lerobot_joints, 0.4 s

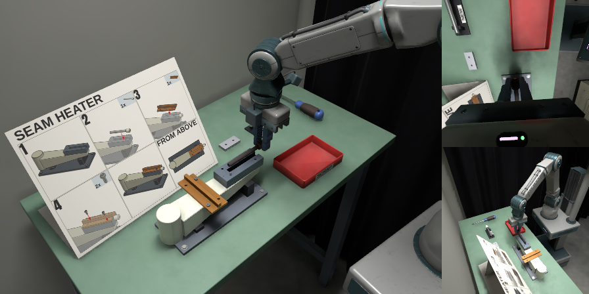R joints -29 17 0 103 -1 61 112, 472 226 122, 1 -1 -100, -99 -13 0, 17. Torso joints 430. Camera -62 712 730, 62 -43 -66, -57 -82 -1
{"j1.pos": -28.8, "j2.pos": 16.7, "j3.pos": 0.1, "j4.pos": 102.5, "j5.pos": -0.6, "j6.pos": 60.6, "j7.pos": 112.0, "grip.pos": 15, "t1.pos": 430.2}

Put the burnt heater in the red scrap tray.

{"j1.pos": -24.2, "j2.pos": 11.0, "j3.pos": -1.9, "j4.pos": 106.8, "j5.pos": 0.3, "j6.pos": 62.3, "j7.pos": 105.5, "grip.pos": 0, "t1.pos": 430.2}
